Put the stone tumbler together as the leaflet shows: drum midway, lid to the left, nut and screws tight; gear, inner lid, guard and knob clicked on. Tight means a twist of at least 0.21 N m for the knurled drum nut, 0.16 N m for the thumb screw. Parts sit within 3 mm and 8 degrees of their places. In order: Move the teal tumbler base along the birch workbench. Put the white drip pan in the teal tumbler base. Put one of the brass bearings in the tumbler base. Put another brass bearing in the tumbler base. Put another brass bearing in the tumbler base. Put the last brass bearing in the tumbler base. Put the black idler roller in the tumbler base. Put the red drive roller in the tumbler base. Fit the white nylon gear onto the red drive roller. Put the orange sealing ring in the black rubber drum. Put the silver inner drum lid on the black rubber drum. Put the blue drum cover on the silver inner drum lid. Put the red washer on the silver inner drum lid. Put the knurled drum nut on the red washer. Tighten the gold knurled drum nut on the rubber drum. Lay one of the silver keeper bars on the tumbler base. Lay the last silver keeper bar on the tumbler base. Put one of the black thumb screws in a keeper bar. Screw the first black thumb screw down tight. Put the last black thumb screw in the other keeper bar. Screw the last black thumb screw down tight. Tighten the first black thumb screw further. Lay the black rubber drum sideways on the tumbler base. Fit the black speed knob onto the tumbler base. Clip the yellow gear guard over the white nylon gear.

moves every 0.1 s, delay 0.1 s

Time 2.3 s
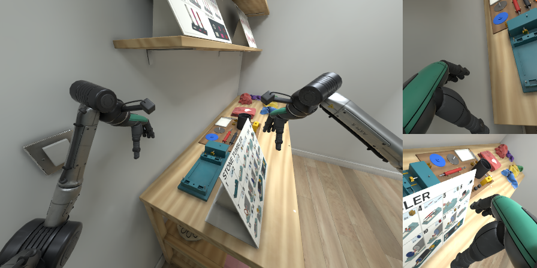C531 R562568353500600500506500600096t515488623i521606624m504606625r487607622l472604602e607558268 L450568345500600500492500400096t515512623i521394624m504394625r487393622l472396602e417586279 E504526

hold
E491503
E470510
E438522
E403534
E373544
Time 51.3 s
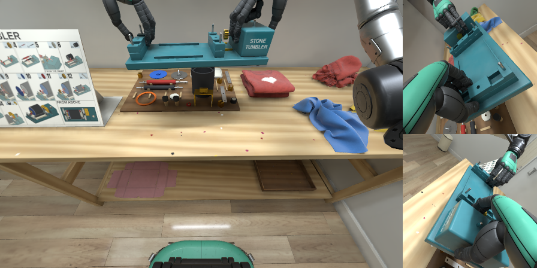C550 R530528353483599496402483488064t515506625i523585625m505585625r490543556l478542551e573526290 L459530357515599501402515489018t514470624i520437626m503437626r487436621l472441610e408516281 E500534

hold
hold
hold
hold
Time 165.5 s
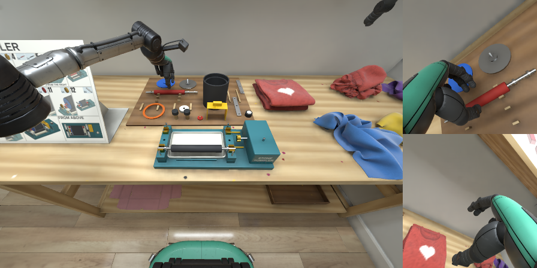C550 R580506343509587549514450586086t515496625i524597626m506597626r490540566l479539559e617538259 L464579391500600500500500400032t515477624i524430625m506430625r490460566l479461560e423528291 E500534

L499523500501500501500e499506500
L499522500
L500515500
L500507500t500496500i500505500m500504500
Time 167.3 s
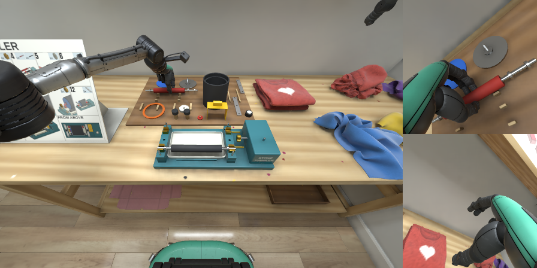C550 R580506342509587549514450586086t515496625i524597626m506597626r490540566l479539559e617538258 L464584390499600500500500400017t515470624i524438626m507437625r490460561l479461555e423529291 E500534

L500480500r500499497l500499498
L500487500
hold
Lr500499499l500499499
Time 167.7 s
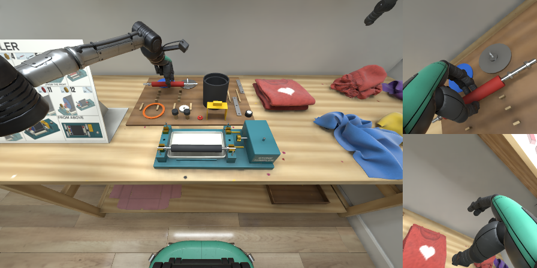C550 R580506342509587549514450586086t515496625i524597626m506597626r490540566l479539559e617538258 L464577390499600500500500400017t515470624i524438626m507437625r490460558l479460553e423527291 E500534

hold
hold
R489499502498497499500t500505500i500495500m500495500 L497488497r500499499l500499499
R476499504497494499500t500511500i500490500m500489500 L495475494501500500500
R460499507494489498500t500511500i500489500m500489500 L491458491503499500500e484479492
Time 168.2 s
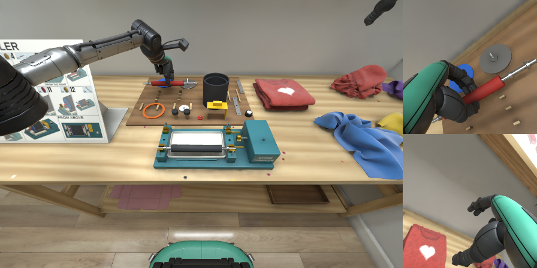C550 R578506343508588548512452587080t515499625i524594626m506594626r490540566l479539559e614538262 L464574390499600500500500400017t515470624i524438626m507437625r490458557l478459551e421525290 E500534

R450499509493487498500t500510500i500489500m500488500 L490449488503499500500t502489497r499498499e483475490
R444498511492485498500t500510500i500491500m500495500 L489442487504499500500e483475489
R443499511492485497500t500503500i500496500m500495500 L489443486503499500500e486477489
R444499510492484497500t500502500i500497500m500496500 L489442487503499500500
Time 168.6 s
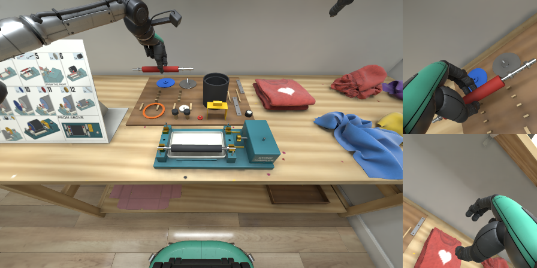C550 R560506346503591541497459591055t515511625i524581626m506582626r490540566l479539559e606535272 L460557386499600505501505400017t515470624i524438626m507437625r490457556l478458551e415517287 E500534

R443499509492484498500t500501500m500498500 L489442487503499501500
R444499509492485498500t500513498i499492499m500494498r500500498l500500499 L489442487503499501500
R443498509492485498500t500502500i500499500m500499500r499500500l500500501 L489442486503499500500e496479490
R443499508492485498500r500500501l500500501 L489442486503499500500e498477489
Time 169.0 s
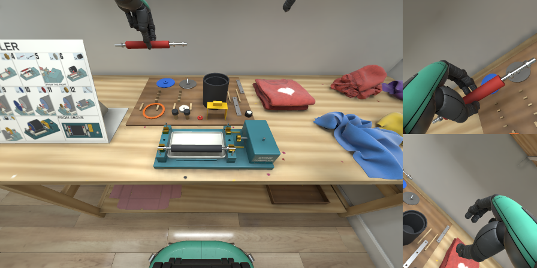C550 R534506350499596528472473592041t515520624i523575625m506576625r490540565l478539559e588528286 L455531381498599510503510401017t515470624i524438626m507437625r490457556l478458551e411507281 E500534

R444500508492485498500r500500501 L488444486504499500500e498478489
R450509508493486498500m500501500 L485451483505499501500
R457520508494488498500 L479461478507498501500
R465535507496491499500 L469477469509497501500
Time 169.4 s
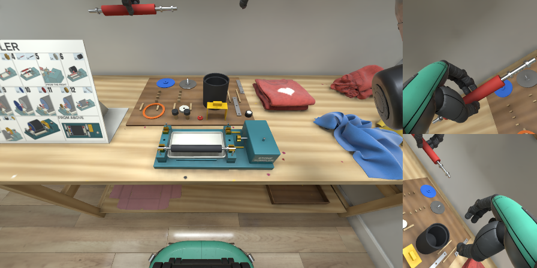C550 R514507353498598517455483588047t515516625i524578626m506578626r490540566l478539560e576524290 L451512376498599516505516401017t515470624i524438626m507437625r490457556l478458551e410501278 E500534

R472546507497493499500 L462490462512496501500
R476551507497494499500 L457499457513496501500
R477552506497494499500e496525501 L457500456513496501500e452520452
R477552506497494500500e495524500 L458501456513495501500
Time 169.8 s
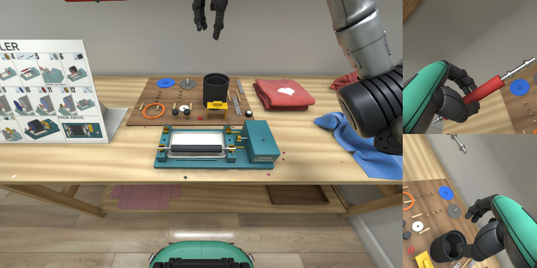C550 R501527356498599511444490582048t515515625i524578626m506578625r490540566l478539560e569534292 L434506360495594533509534406017t515470624i524438626m507437625r490457556l478458551e387507259 E500534

R477552506496493500500 L460501458512496501500
R476552507496493499500 L467501465510497501500
R477553507497494499500 L475501474507498501500
R477553507497494499500 L487500487
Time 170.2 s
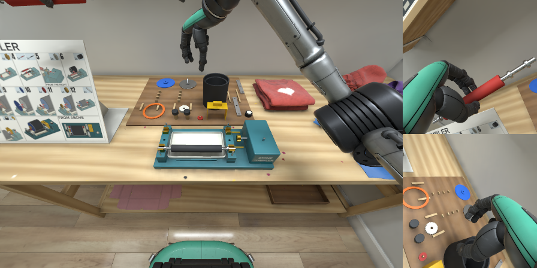C550 R492546358499600506437495578048t515515625i524578626m506578625r490540566l478539560e566541292 L420506347492588547513548413017t515470624i524438626m507437625r490457556l478458551e377514245 E500534

R478551507497494500500
R479549506497494500500 L501499500
R483546505498496499500
R489535502499497499500 L500499499500499500500
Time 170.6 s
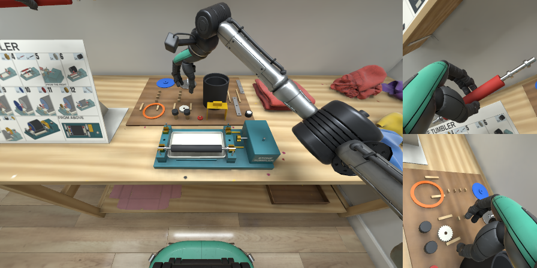C550 R483567360499600501431499572048t515515625i524578626m506578625r490540566l478539560e560549291 L417506344491587549514550415017t515470624i524438626m507437625r490457556l478458551e375517241 E500534

R496523501500499500500
R500510500
hold
hold
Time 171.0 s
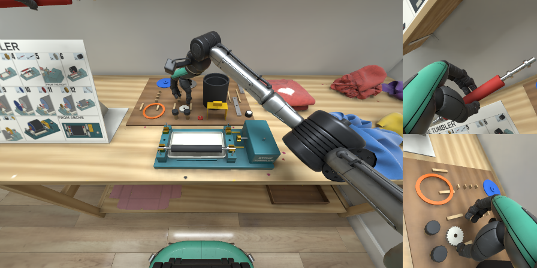C550 R480578361500600500429500571048t515515625i524578626m506578625r490540566l478539560e558554290 L417506343491587549515550415017t515470624i524438626m507437625r490457556l478458551e375517241 E500534

hold
Re503496501
Re507490503
R500499500e510484504
